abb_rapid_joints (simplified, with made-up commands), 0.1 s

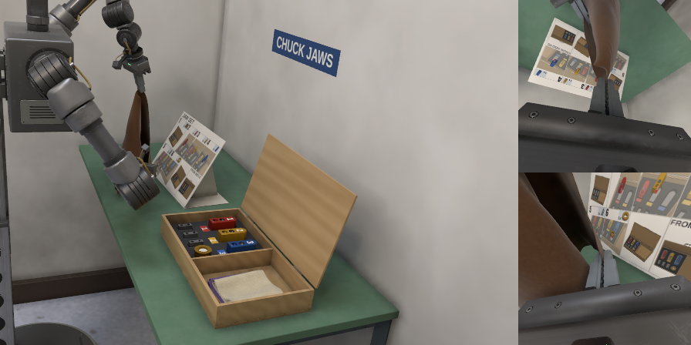R joints 37 21 -98 102 27 -22 -143, 436 95 134, 54 81 -24, 83 -55 0, 2. L joints 139 8 -113 135 -66 17 -130, 404 141 427, 28 20 -94, -35 93 9, 2. Torso joints 922. Base. Camera -55 -1774 880, 43 83 -35, 90 -42 12
T_ROB_R: MoveAbsJ [36.7,21.2,-98.1,102.2,26.6,-21.9,-142.8], v10, fine, tool0;
T_ROB_R: g_MoveTo 1.8;
T_ROB_L: MoveAbsJ [138.7,8.4,-112.7,135.3,-65.6,17.0,-130.3], v10, fine, tool0;
T_ROB_L: g_MoveTo 2.0;
Set_torso [922.1];
Set_base [0.0,0.0,0.0];

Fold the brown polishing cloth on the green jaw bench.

T_ROB_R: MoveAbsJ [38.3,22.8,-98.4,104.5,23.7,-23.3,-140.8], v100, fine, tool0;
T_ROB_R: g_MoveTo 0.0;
T_ROB_L: MoveAbsJ [138.7,9.0,-112.6,135.2,-65.6,18.1,-131.6], v30, fine, tool0;
T_ROB_L: g_MoveTo 0.0;
Set_base [-0.1,0.0,0.0];
